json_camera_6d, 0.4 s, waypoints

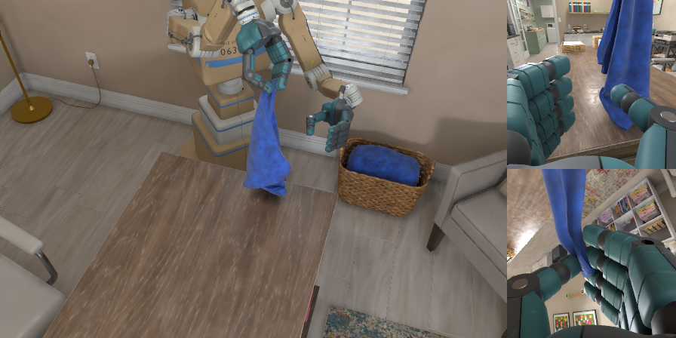R 62 -244 1363, 39 90 20, 89 -43 18, 0, tips 0 -26 177, 43 0 182, 14 0 182, -14 0 182, -43 0 182. L 240 -122 1699, -51 61 -61, -86 -38 35, 51, tips 0 40 180, 43 -37 184, 14 -37 184, -14 -37 184, -43 -37 184. Camera 2145, 0 -68 -73
{"right": {"position": [0.062, -0.244, 1.363], "rotation": [-0.243, -0.107, 0.964, 0.887, -0.428, 0.176], "gripper": 0.000, "thumb": [0.000, -0.026, 0.177], "index": [0.043, 0.000, 0.182], "middle": [0.014, 0.000, 0.182], "ring": [-0.014, 0.000, 0.182], "little": [-0.043, 0.000, 0.182]}, "left": {"position": [0.240, -0.122, 1.699], "rotation": [0.017, -0.700, -0.714, -0.858, -0.377, 0.349], "gripper": 0.051, "thumb": [0.000, 0.040, 0.180], "index": [0.043, -0.037, 0.184], "middle": [0.014, -0.037, 0.184], "ring": [-0.014, -0.037, 0.184], "little": [-0.043, -0.037, 0.184]}}

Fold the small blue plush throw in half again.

{"right": {"position": [0.063, -0.248, 1.362], "rotation": [-0.399, -0.017, 0.917, 0.826, -0.442, 0.351], "gripper": 0.000, "thumb": [0.000, -0.010, 0.172], "index": [0.043, -0.007, 0.179], "middle": [0.014, -0.006, 0.179], "ring": [-0.014, -0.007, 0.179], "little": [-0.043, -0.007, 0.179]}, "left": {"position": [0.241, -0.117, 1.698], "rotation": [0.017, -0.700, -0.714, -0.863, -0.371, 0.344], "gripper": 0.051, "thumb": [0.000, 0.040, 0.180], "index": [0.043, -0.036, 0.184], "middle": [0.014, -0.036, 0.184], "ring": [-0.014, -0.036, 0.184], "little": [-0.043, -0.038, 0.184]}}
